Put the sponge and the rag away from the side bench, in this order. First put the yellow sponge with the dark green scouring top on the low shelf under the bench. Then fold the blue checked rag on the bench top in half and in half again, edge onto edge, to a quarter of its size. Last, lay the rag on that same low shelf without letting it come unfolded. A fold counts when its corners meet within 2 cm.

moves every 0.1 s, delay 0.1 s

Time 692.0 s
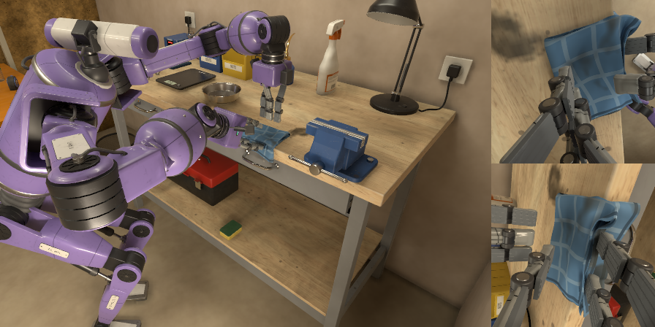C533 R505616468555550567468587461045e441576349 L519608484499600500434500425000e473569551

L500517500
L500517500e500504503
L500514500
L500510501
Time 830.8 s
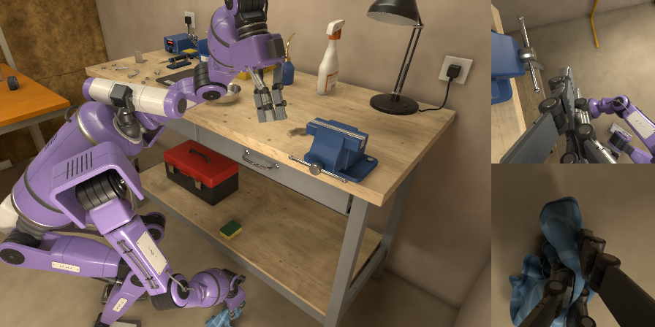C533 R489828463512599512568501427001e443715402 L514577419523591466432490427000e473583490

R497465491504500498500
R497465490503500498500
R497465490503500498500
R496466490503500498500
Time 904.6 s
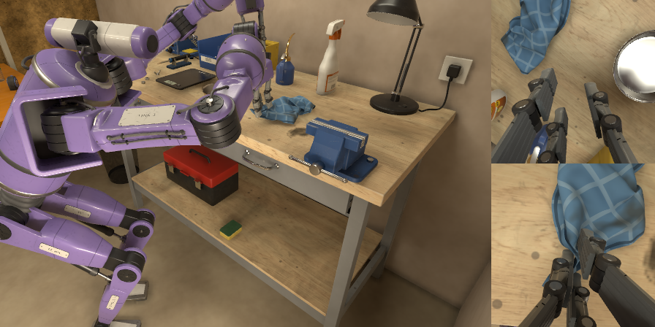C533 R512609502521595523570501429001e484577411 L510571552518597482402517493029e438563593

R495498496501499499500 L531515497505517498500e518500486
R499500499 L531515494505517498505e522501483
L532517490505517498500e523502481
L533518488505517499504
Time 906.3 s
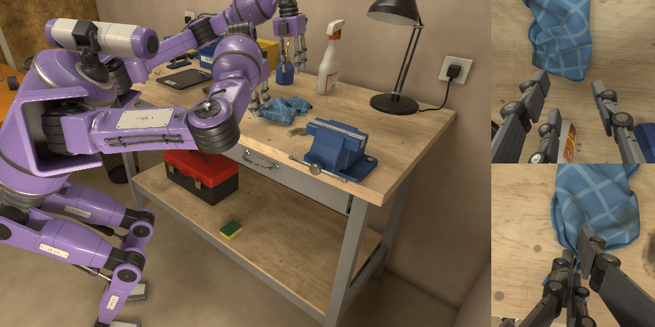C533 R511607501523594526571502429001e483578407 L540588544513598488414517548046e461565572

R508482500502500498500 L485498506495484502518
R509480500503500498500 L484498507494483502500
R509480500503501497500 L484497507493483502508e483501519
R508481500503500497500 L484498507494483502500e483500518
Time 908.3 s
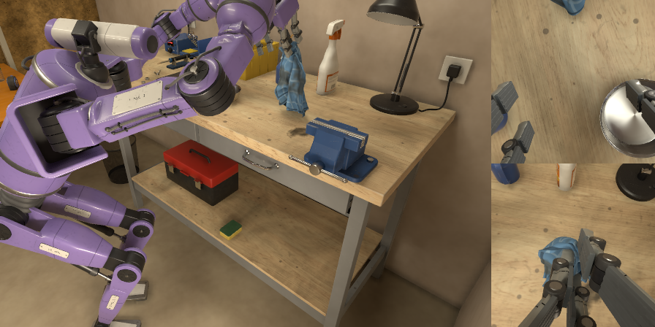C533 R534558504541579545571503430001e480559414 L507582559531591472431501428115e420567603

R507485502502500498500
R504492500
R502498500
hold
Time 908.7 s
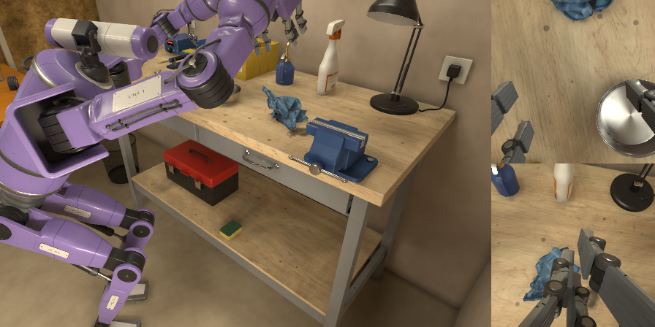C533 R536552505543577547571503430001e479556416 L506582559531591472433500426115e418567604

hold
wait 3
R500500500500500500540
R500500500500500500540
R500500500500500500540
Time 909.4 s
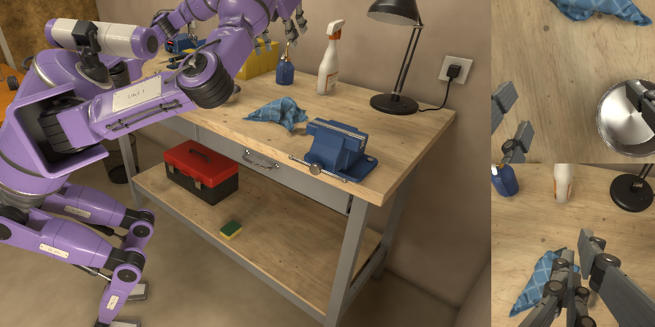C533 R536552505543577547571503430001e479556416 L506582559531591472433500426115e418567604

R500500500500500500540
R500500500500500500540
R500500500500500500540
R500500500500500500540
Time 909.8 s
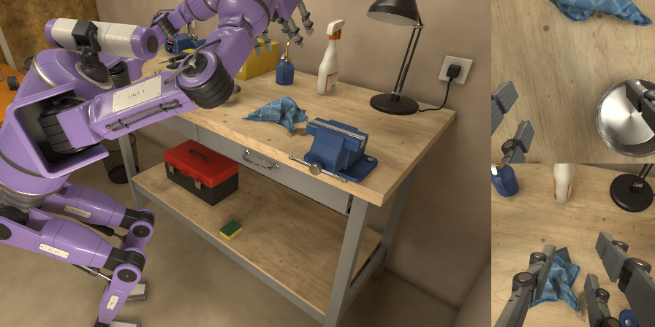C533 R536552505543577547571503430052e479556416 L506582559531591472433500426115e418567604

R500500500500500500540
R500500500500500500540
R500500500500500500535
hold
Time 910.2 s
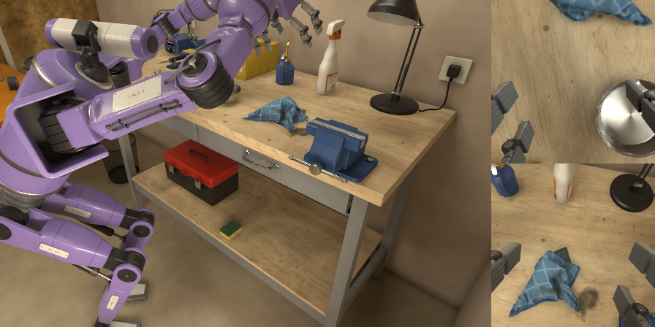C533 R536552505543577547571503430118e479556416 L506582559531591472433500426115e418567604

hold
hold
hold
R503502497502503503496
R506505493503506506489
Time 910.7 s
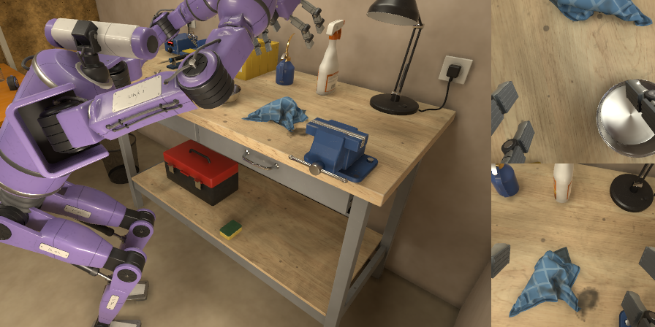C533 R537552505543577547571504429128e479556416 L506582559531591472433500426115e418567604

R510507489504509510500
R513508487504510513482
R513509487505511513500
R513509487505512513492
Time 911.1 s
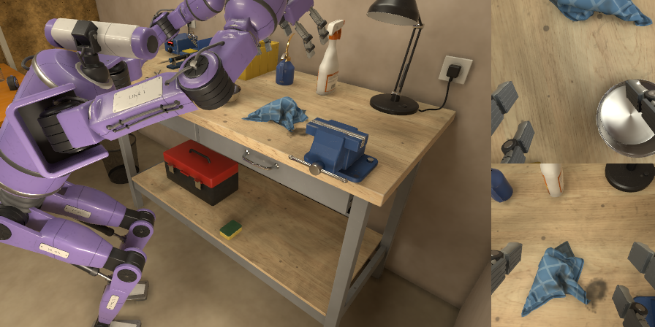C533 R541555500536581547558519421110e479557417 L506582559531591472433500426115e418567604

R513509487504512513500
R511509488504512513493 L500501499500499500495
R509509489504513512500 L499502493500496502500
R509509490503513511494 L498502485500493504487e507498497
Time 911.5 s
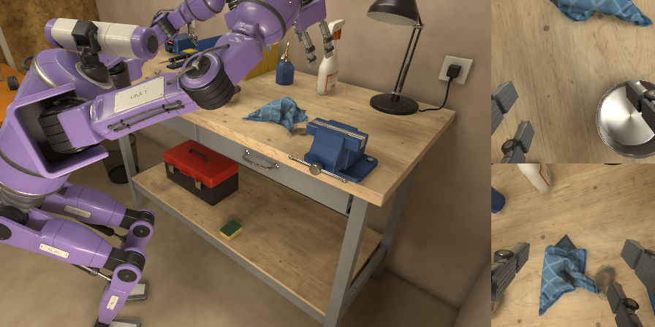C533 R546560494528584546537535414097e480558418 L506582559531591472434499425115e418567604

R508509491502513511500 L498503476500489506500e513496494
R506509492502514511495 L497504471500486507479
R504509493502515510500 L496505468501485508500
R504509493502515510496 L496505468501484508471
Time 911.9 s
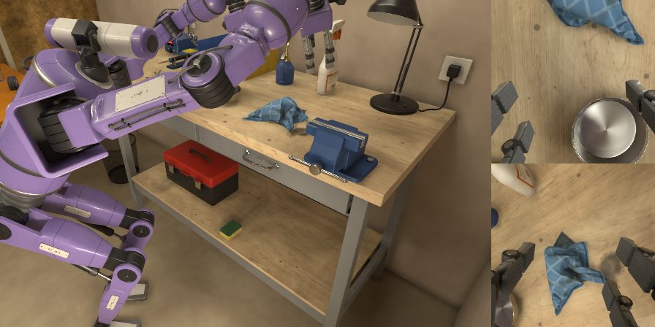C533 R550564490523587544511543410087e480558420 L505584548527594478449494414115e424566602

R503509493501515510500 L497505468500484508500
R502509495501515510497 L497506469500485508482
R502509496501515510500 L498508470500485508500
R502510495501515509496 L500510471501485508497
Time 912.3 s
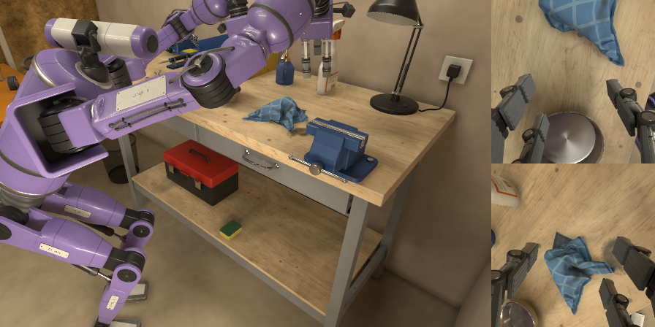C533 R551568488519589542483545412080e480558422 L503587534520597484473490404078e435565596

R501509496500515509500 L502512473502486507500e522496483
R500509496500516509497 L504513476502487506500
R499509497500516509500 L505514479502488506500
R500510496500515509497 L506516481502489506500
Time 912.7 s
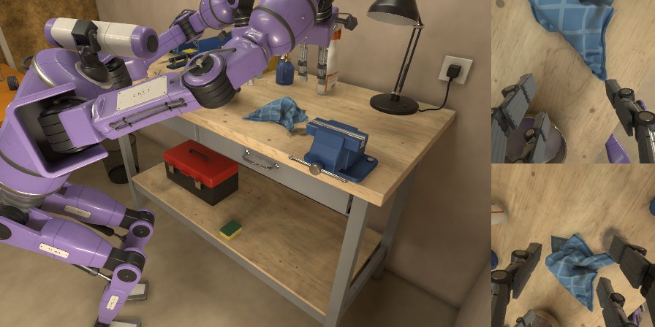C533 R551572486516591538456541420073e481559423 L504592522512599491495491401077e445564588

R500510497500515510500 L508518483503490505500
R500509497499516510497 L508518484503490505500
R499508497499516509500 L508518484503490505500
R498509497499515508497 L508518485503491504500
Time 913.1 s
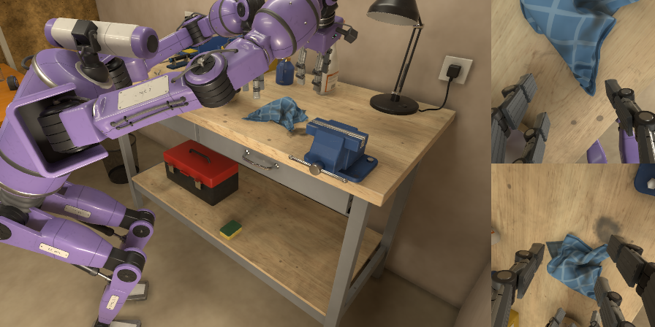C533 R551576484511593534433532433068e481559425 L508600515505600497512496401077e454565580

R499510496500515509500 L506520488502493503500
R500510497500516509500 L504521492501495503500
R499509498499516509500 L502521496
R499509497499515509494 L501521498500499500500
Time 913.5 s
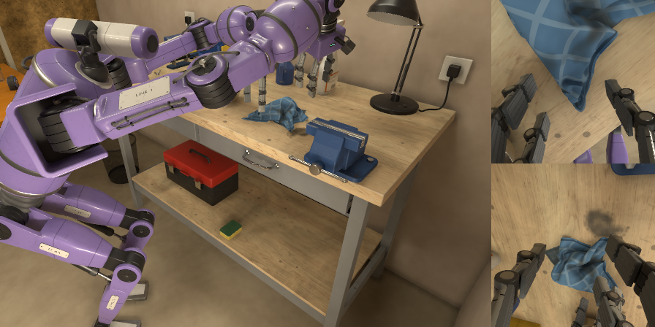C533 R550580483506595532415522452065e481561426 L510609510499600500522500402077e460568574

R499509497500515509500 L500518500
R499509497500515509500 L500514500e498503504
R499507498500513508500 L500510500
R499505498500509506500 L500506500
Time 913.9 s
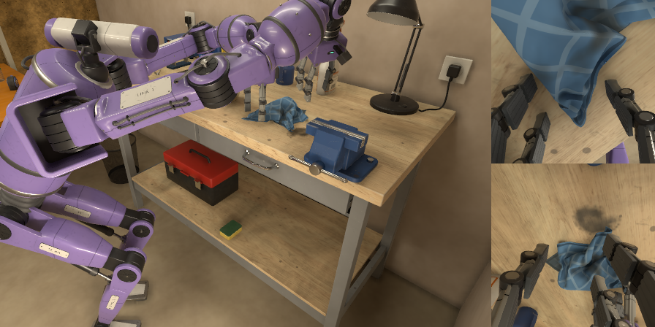C533 R550584482500595531404509473059e482561429 L510616510500600500522500403077e460572575

R499503499499504503500 L500503500
L500501500
R500500500500500499500
hold
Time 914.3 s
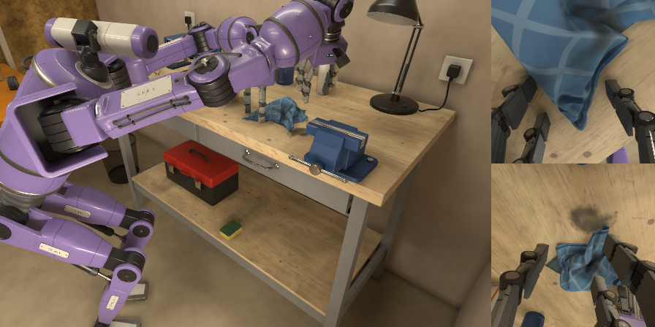C533 R550585481498595530402505479059e482561430 L510617510500600500522500403077e460572575

hold
L501500501
L503501501
L504501501
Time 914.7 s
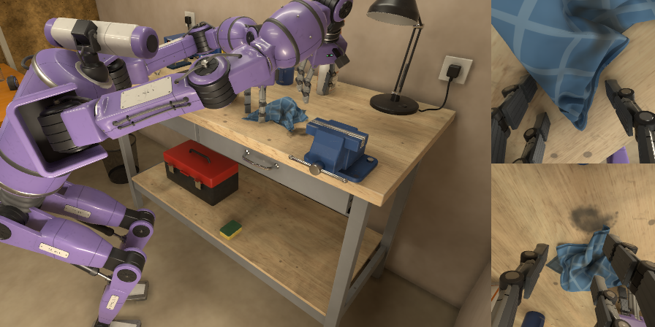C533 R550585481499595531402505479059e482562429 L511617510500600500522500403077e460572575

L504501501
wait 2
L500500500500500500460
L500500500500500500460
L500500500500500500460
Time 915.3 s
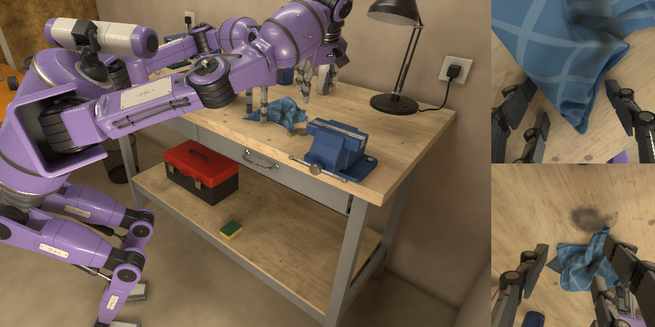C533 R550585481499595531402505479059e482562429 L512618510500600500522500403077e460572575

hold
L500500500500500500460
L500500500500500500460
L500501500500500500490
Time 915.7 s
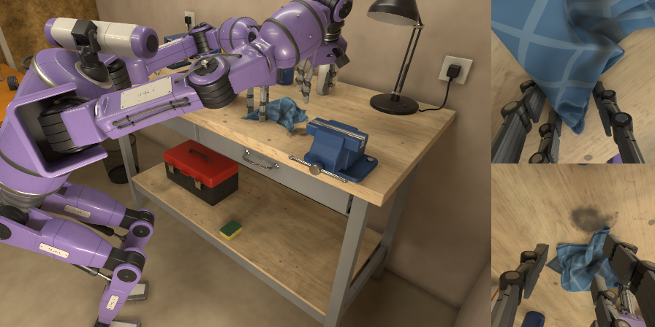C533 R550585481499595531402505479059e482562429 L512618510500600500522500403038e460572575

L500501500500500500490
L500501500501500500490
L500500500501500500490
L500500500500500500490
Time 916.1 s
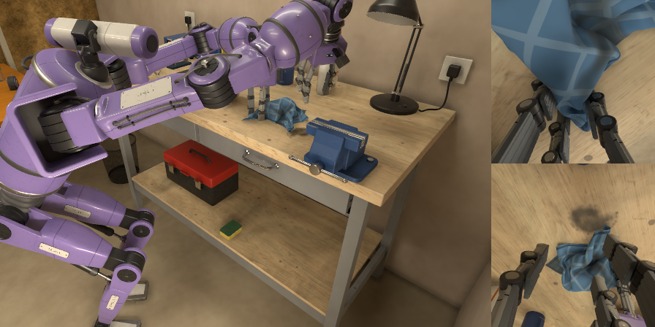C533 R550585481499595531402505479059e482562429 L512618510500600500522500402024e460572575

L500500500500500500490
L500500500500500500493
L500500500500500500494
hold
